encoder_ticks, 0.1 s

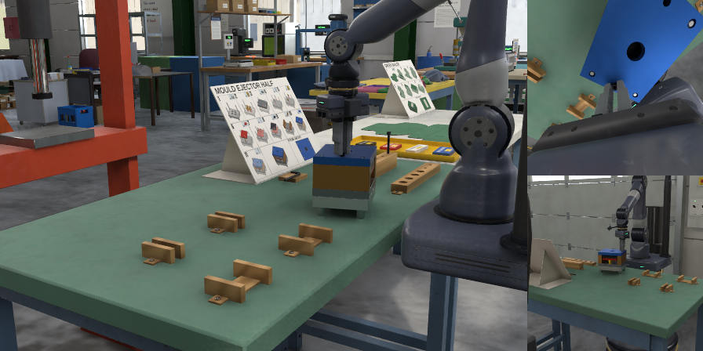R joints -6 7 114 -1 58 35, 346 27 1007, 0 -1 -100, -48 -88 1, 11. Torso joints 513. Base. Camera -176 1190 1252, 52 -82 -23, -85 -53 -1
1982,2132,3350,2039,2709,2442,11,513,0,0,2048

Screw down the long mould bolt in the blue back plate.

1982,2132,3351,2038,2706,2736,0,513,0,0,2048
